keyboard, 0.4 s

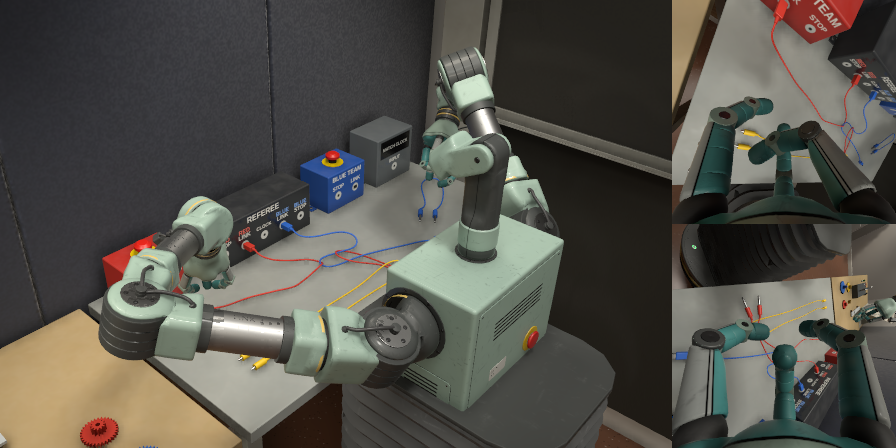R 228 806 1501, -29 62 -73, -90 -43 -1, 34, tips 0 -27 140, 24 14 146, 18 -10 95. L -259 863 1177, -15 87 48, -25 -50 83, 33, tips 0 -29 102, 20 -11 147, -19 -11 147. Base. Camera 1027, 0 53 85, 100 -1 0

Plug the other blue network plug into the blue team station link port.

R> d5 f46 w19 i8 q22 l7 x1 L> x1
